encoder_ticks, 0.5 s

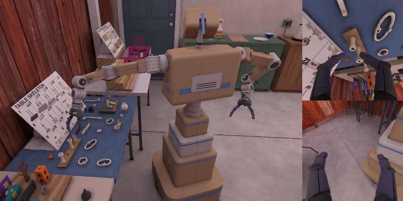R joints -36 81 -31 118 -62 14 71, -113 -324 54, -65 56 -51, 74 62 -26, 126, tips 0 -74 146, 0 74 147. L joints 68 51 104 67 64 -7 -157, -5 795 92, -32 30 -90, -68 -74 0, 36, tips 0 26 146, 0 -26 146. Torso joints 437. Base. Camera -1024 586 881, 82 -23 -53, -27 -96 -1
1637,2969,1701,3392,1340,2209,2859,126,0,-74,146,0,74,147,2820,2623,3227,2816,2779,1966,262,36,0,26,146,0,-26,146,437,0,0,2048

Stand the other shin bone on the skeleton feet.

1637,2969,1701,3392,1340,2210,2859,126,0,-74,146,0,74,147,2758,2621,3314,2761,2724,1976,307,36,0,27,146,0,-27,146,437,0,0,2048
